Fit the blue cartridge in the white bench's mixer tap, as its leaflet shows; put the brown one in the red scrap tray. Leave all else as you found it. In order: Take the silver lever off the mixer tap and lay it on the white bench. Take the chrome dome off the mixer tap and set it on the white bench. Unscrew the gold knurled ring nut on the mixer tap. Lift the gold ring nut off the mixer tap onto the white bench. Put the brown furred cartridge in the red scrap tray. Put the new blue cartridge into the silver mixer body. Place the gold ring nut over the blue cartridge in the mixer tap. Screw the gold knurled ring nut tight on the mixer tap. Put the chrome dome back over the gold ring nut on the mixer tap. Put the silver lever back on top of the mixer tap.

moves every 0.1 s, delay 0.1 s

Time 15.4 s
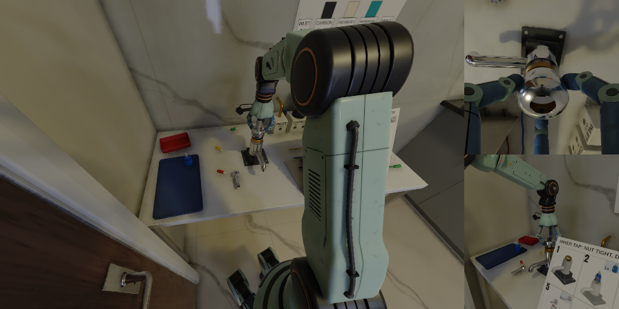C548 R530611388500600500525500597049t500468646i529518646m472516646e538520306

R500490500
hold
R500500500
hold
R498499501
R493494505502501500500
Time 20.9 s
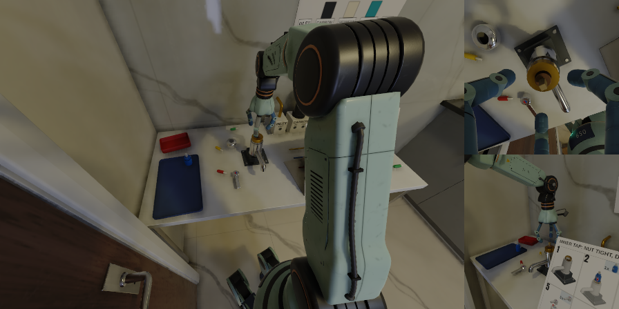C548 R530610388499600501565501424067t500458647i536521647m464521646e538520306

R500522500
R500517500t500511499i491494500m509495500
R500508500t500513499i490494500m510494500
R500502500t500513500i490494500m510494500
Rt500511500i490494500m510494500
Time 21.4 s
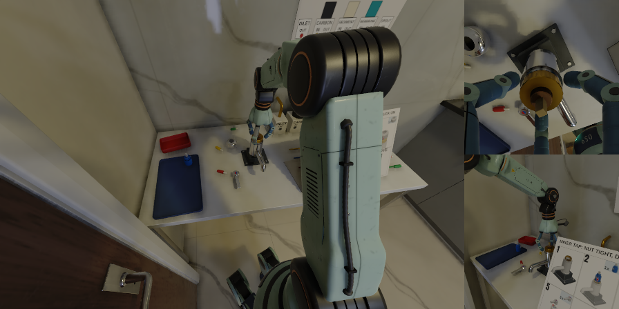C548 R530620388500600500564500423053t500466646i530517647m470517646e537522309

Rt500507498i491495497m509495497
Rt500520491i475486487m525486487
Rt500531482i462478473m537478473
Rt500534481i461478471m539477472
Rt500533482i462478472
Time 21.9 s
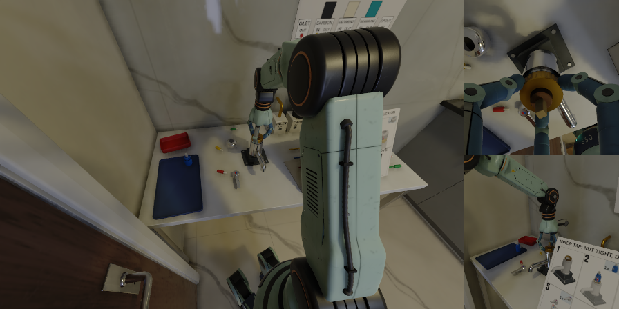C548 R530621388500600500564500423043t500470646i525515646m474515646e537522309

Rm538477473
R500499500500498500500t500532483i463478473
R500499500500491500500
R500499499500479500500
R500499499500466500500
R500499500500454500500
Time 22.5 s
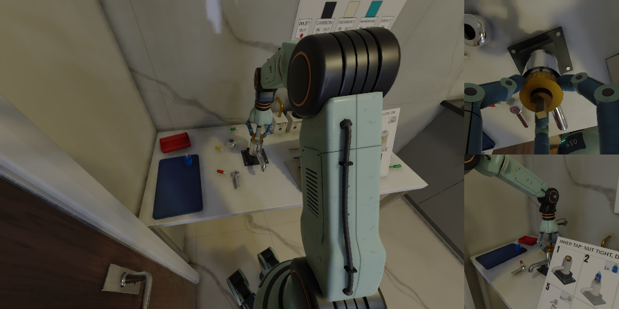C548 R530621388500600500579500439043t500470646i525514646m474515646e537522309

R500498500500447500500
R500497499501445500500
R500497499501445500500
R500497499500445500500
R500496500500446500500
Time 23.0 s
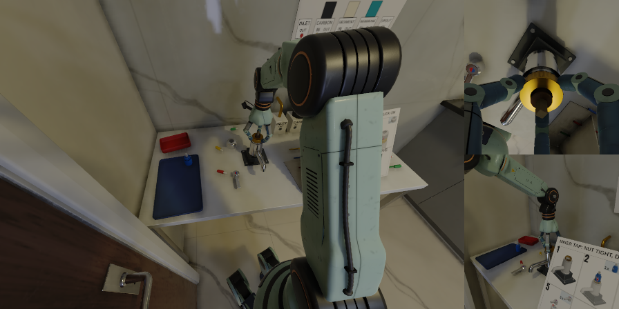C548 R530620388500600500594500534043t500470646i525514646m474515646e537522309

R500496500500445500500
R500497499501447500500
R500497499501446500500m537476473
R500496500500445500500
R501497500500445500500
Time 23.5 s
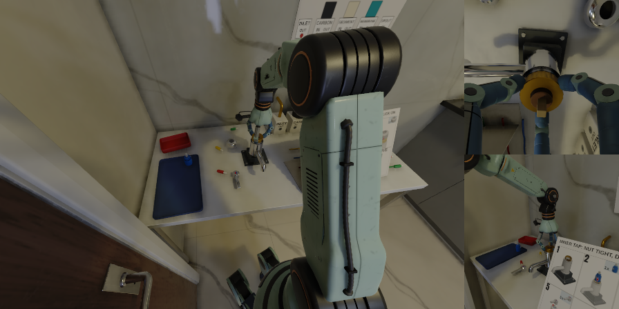C548 R530620388500600500517500599043t500470646i525515646m474515646e537522309

R501497500500446500500
R500496500500446500500
R500497500500446500500
R501497500501445500500
R501497500501446500500
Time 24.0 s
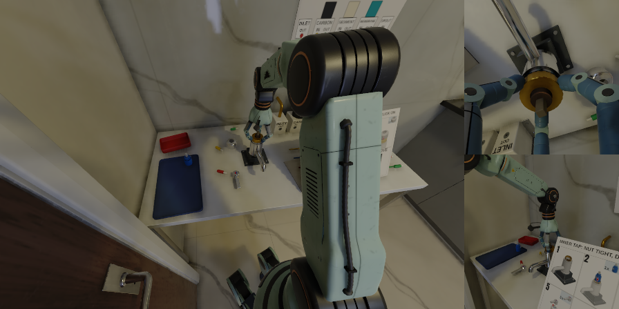C548 R530620388500600500423500564043t500470646i525515646m474515646e537522309

R500497500500446500500
R500497500500444500500
R500497500500445500500
R500497500501445500500m537475472
R500497500501445500500
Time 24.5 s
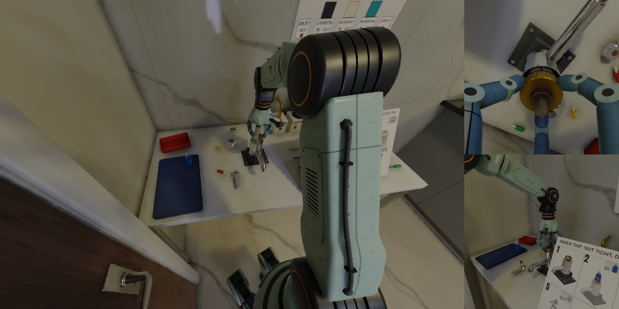C548 R530620388500600500406500466043t500470646i525515646m474515646e537522309

R500497500500450500500
R500497500500459499500
R500497500501472500500
R500497500500486500500
R500497500500497500500
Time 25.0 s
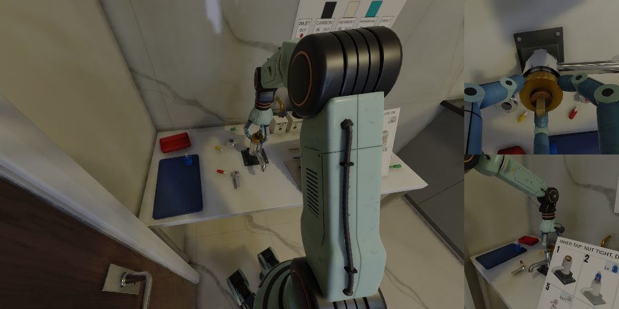C548 R530620388500600500454500411043t500470646i525515646m474515646e537522309

hold
hold
R500499500t500519492i478486488m523485488
R500500500500502500500t500502500i498499500m503498500
R500500500500508500500t500498500i501501500m499501500
R500500500500516500500t500496500i503502500m497501500
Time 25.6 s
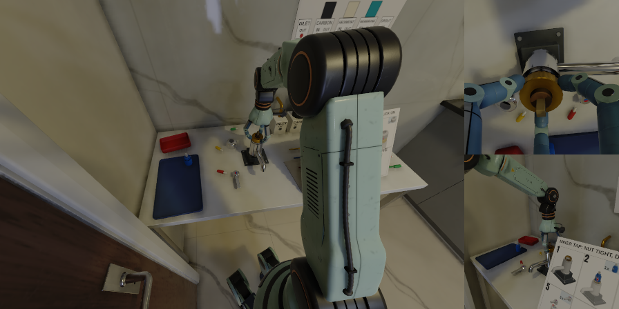C548 R530620388500600500454500411044t500469646i526515646m473515646e537522309

R500501500500531500500t500493500i506504500m494502500
R500501500500545500500t500493500i507504500m494503500
R500500500499552500500t500496500i505503500
R500500500499553500500i502501500m498501500
R500500500500553500500
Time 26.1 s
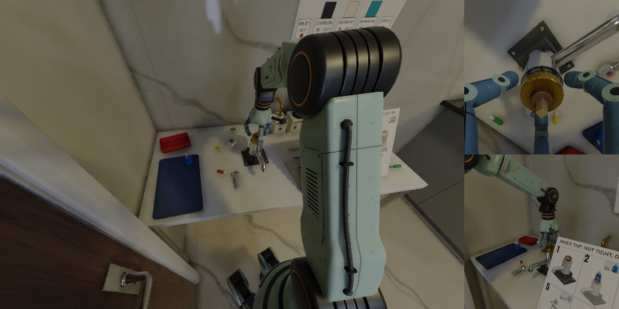C548 R530620388500600500410500457061t500461646i533519647m467519647e537522309

R500500500500553500500
R500500500500553501500
R500501500500553501500m501500500
R500500500500553500500
R500500500500552500500
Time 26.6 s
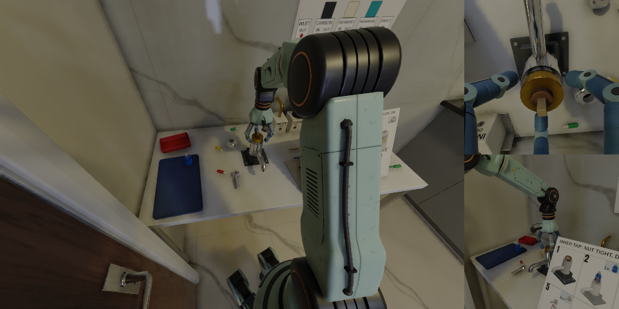C548 R530620388500600500416500555061t500461646i534520647m466519647e537522309

R500500500500553500500
R500500500500554500500
R500500500500553501500
R500500500500553501500
R500500500499554500500
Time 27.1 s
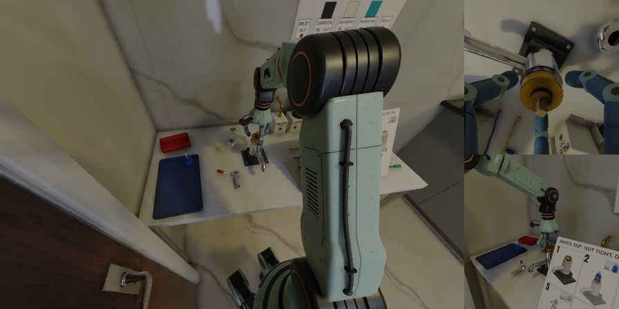C548 R530620388500600500501500600061t500461646i534520647m467519647e537522309

R500500500499553500500
R500500500500553500500
R500500500500553500500
R500500500500553500500
R500500500500552500500
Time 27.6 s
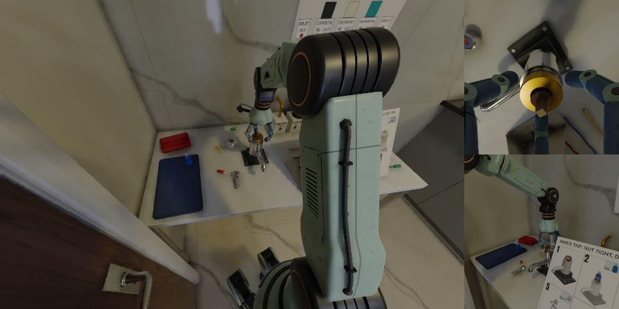C548 R530620388500600500586500550061t500461646i534520647m467519647e537522310

R500500500500553500500
R500500500500553500500
R500500500500553500500
R500500499500551500500
R500500500500541500500
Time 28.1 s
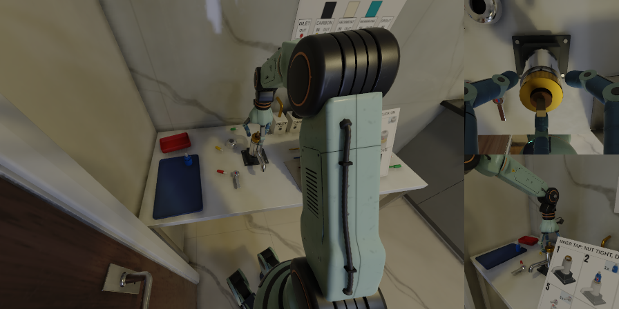C548 R530620388500600500589500453061t500461646i534520647m467519647e537522310

R500500500500529500500t500505500i495497500m505497500
R500500500500514500500t500511500i490494500m511494500
R500500500500500500500t500511500i490494500
R500500500500484500500t500511500i490494500m509495500
R500500500500471500500t500511496i486492494m516491493
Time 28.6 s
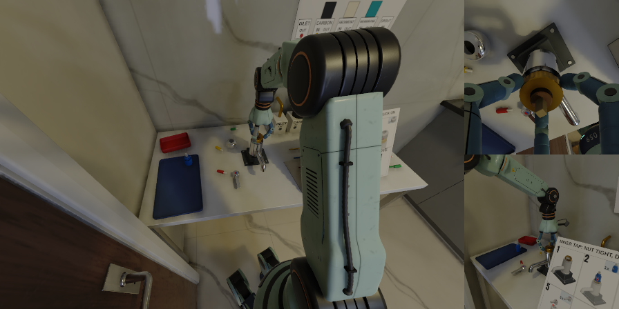C548 R530620388500600500561500421047t500468647i527516647m473516647e537522309

R500500500500458500500t500524488i471483482m531482481
R500499500501449500500t500533481i461477470m541476468
R500498500501445500500i462477472m540477470
R500497499500445500500i463478473
R500496500500444500500
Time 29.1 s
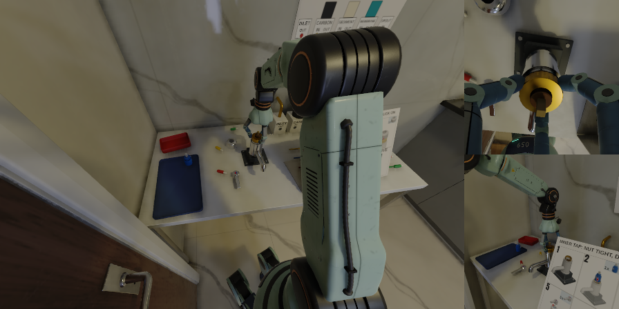C548 R530620388500600500599500489043t500470646i525515646m475515646e537522309

R500496500501445500500m538476471
R500496499501444500500
R500496499500445500500
R500496500500445500500
R500496500501444500500
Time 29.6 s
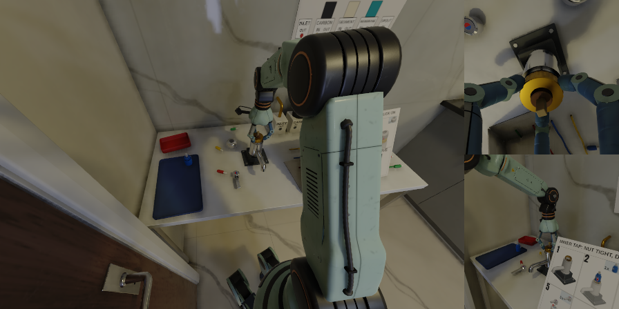C548 R530620388500600500558500581043t500470646i525515646m475516646e537522309

R500496499501445500500
R501496499500444500500
R501496500500444500500
R500496500500444500500
R500496500501444500500
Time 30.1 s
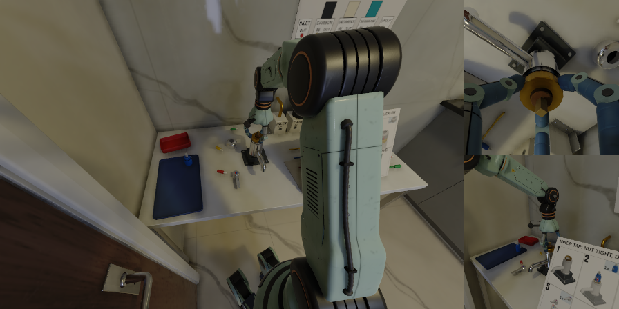C548 R530620388500600500457500590043t500470646i525515646m475515646e538522309

R501496500501443500500
R501496500500444499500
R500496500500445499500m538475471
R500496500500445500500
R500496500500444500500
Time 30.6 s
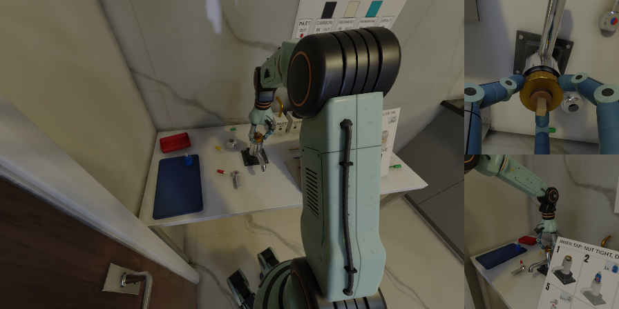C548 R530620388500600500400500507043t500470646i525515646m475516646e537522309

R500496500501445500500
R500496500501447500500
R500496500500454500500
R500496500500465500500
R500496500500480500500
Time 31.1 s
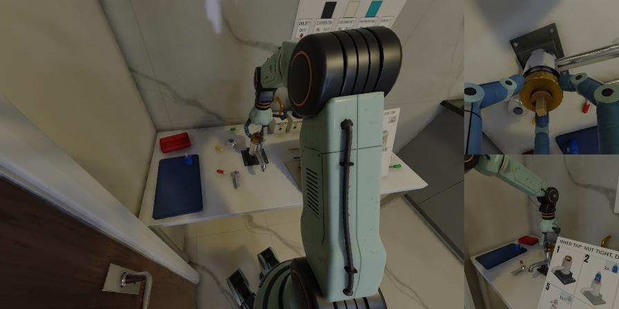C548 R530620388500600500440500420043t500470646i525515646m474515646e537522309

hold
hold
R500498500t500524489i470483482m531479481
R500500500501502500500t500509497i489494496m511492496
R500500500500508500500t500499500i501500500m499500500
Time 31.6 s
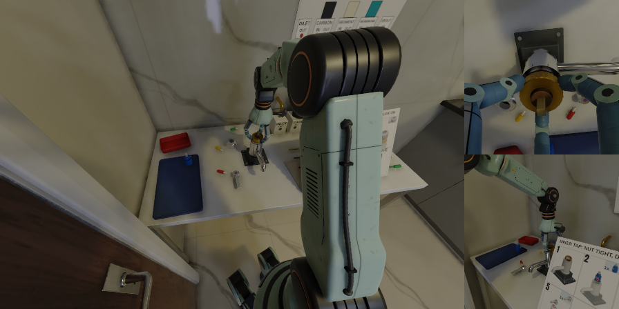C548 R530620388500600500455500411043t500470646i525515646m474515647e537522309

R500500500500516500500t500497500i502501500m497501500
R500500500500531500500t500495500i503502500m496502500
R500500500500546500500t500492500i506504499m493503499
R500501500499552500500t500495501i506504500
R500501500499553501500i504503500m497501500
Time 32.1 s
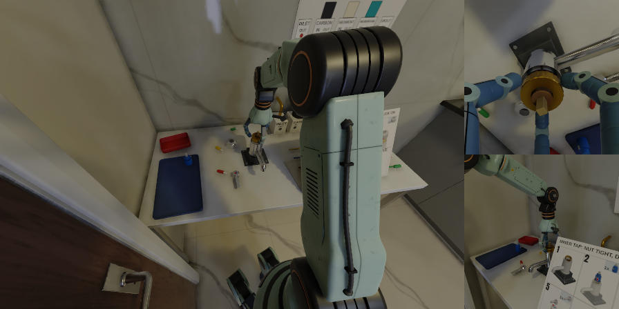C548 R530620388500600500420500440054t500464646i530517646m470518647e537522309

R500500500500554500500i501501500
R500500499500554500500
R500500499500553500500
R500500500500552500500
R500500500500553500500
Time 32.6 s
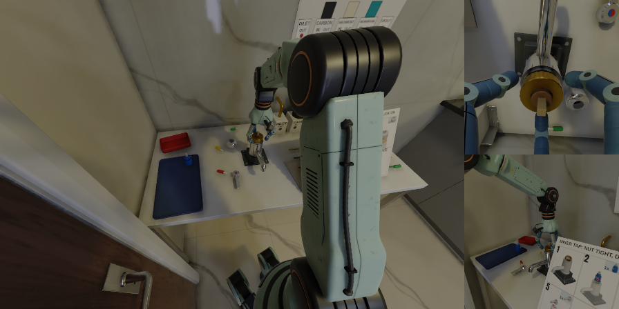C548 R530620388500600500407500536061t500462647i533520646m467519647e537522309

R500500500500553501500
R500500500500553501500
R500500500500552500500
R500500500500552500500
R500500500500553501500
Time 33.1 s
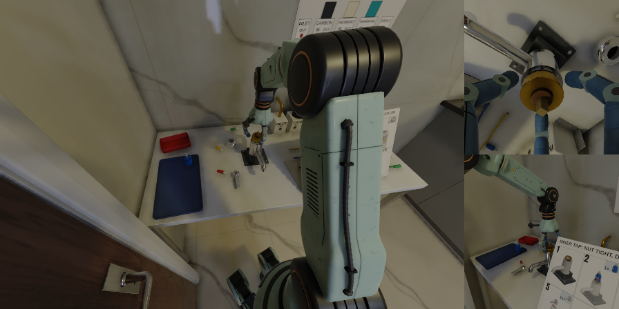C548 R530620388500600500482500598061t500462647i533520646m467519647e537522309

R500500500500553501500
R500500500499553500500
R500500500499552500500
R500500500500553500500
R500500500500553500500
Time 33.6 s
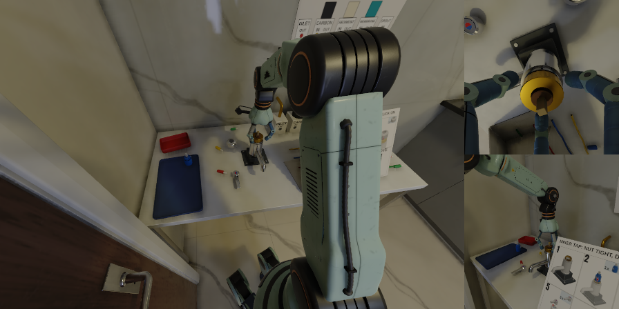C548 R530620388500600499574500567061t500462647i533520646m467519647e537522309

R500500500500554500500
R500500500500553500500
R500500500500553500500
R500500500500552500500
R500500500500552500500
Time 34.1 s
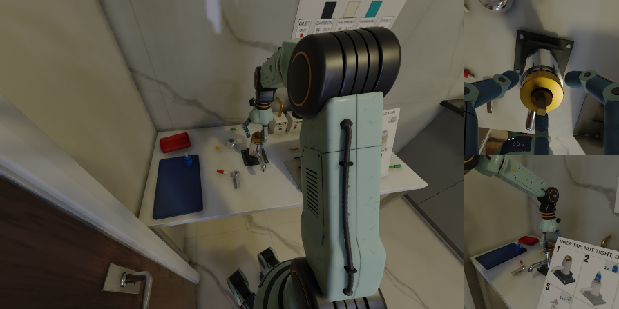C548 R530620388500600500596500473061t500462647i533520646m467519647e537522309

R500500500500542500500
R500500500500529500500t500506500i496497500m505497500
R500500500500514500500t500512500i490494500m511494500
R500500500500500500500t500512500m511494500
R500500500500484500500t500504500i490494500m509495500
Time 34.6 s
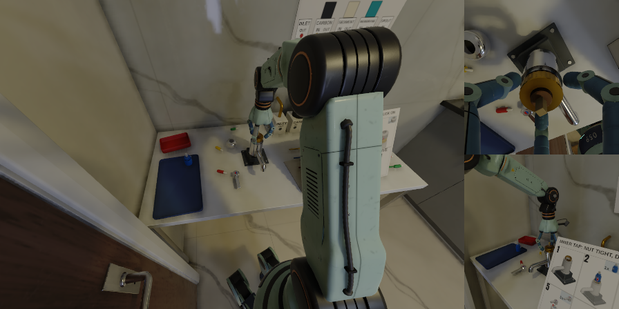C548 R530620388500600500559500419051t500467647i530517646m471517647e537522309

R500500500500471500500t500513495i487492494m516491493
R500500500500459500500t500526487i472483483m531482481
R500499500500449500500t500536479i461477471m541476468
R500498500501445500500t500535481i462478473m540476470
R500497500501445500500
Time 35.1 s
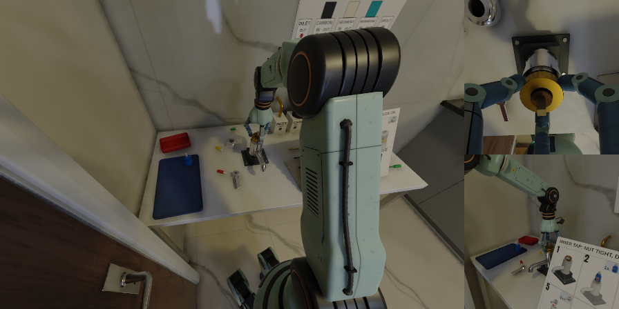C548 R530620388500600499595500469043t500470646i525515646m474516647e537522309

R500496500501444500500
R500496500500444500500
R501496500500445500500
R501496500501445500500
R500496500501444500500
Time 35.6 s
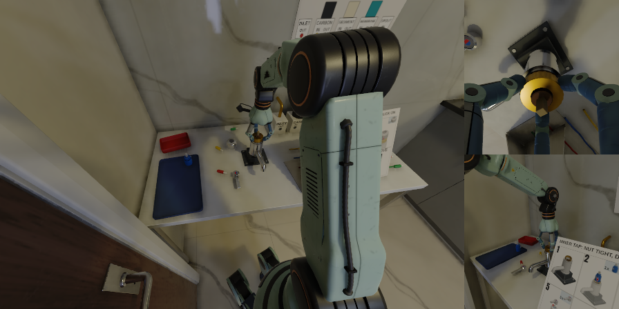C548 R530620388500600499574500567043t500471646i525515646m475516647e537522309

R500496500500444500500
R501496500500444500500
R500496500500445500500
R500496500500444500500m538474470
R500496500500444500500
